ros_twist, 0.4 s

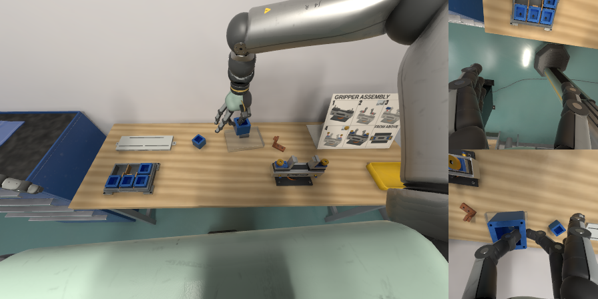R 551 -83 283, 0 0 -100, -15 99 0, 3, tips 0 -11 144, 23 83 143, 0 9 146, -23 78 145. L 268 473 406, 0 0 -100, 0 -100 0, 126, tips 0 76 145, 23 -74 147, 0 -74 147, -23 -74 147. Base. Camera 129 -4 718, 56 -4 -83, -7 -100 0

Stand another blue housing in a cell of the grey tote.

right_twist: {linear: {x: -0.001, y: 0.002, z: 0.000}, angular: {x: 0.00, y: 0.00, z: 0.00}}
right_gripper: {position: 0.000}
right_thumb: {thumb_x: 0.000, thumb_y: 0.000, thumb_z: 0.000}
right_index: {index_x: 0.000, index_y: 0.000, index_z: 0.000}
right_middle: {middle_x: 0.000, middle_y: 0.000, middle_z: 0.000}
right_ring: {ring_x: 0.000, ring_y: 0.000, ring_z: 0.000}
left_twist: {linear: {x: -0.001, y: 0.002, z: -0.001}, angular: {x: 0.00, y: 0.00, z: 0.00}}
left_gripper: {position: 0.126}
left_thumb: {thumb_x: 0.000, thumb_y: 0.000, thumb_z: 0.000}
left_index: {index_x: 0.000, index_y: 0.000, index_z: 0.000}
left_middle: {middle_x: 0.000, middle_y: 0.000, middle_z: 0.000}
left_ring: {ring_x: 0.000, ring_y: 0.000, ring_z: 0.000}
cmd_vel: {linear: {x: -0.008, y: 0.272}, angular: {z: 0.545}}
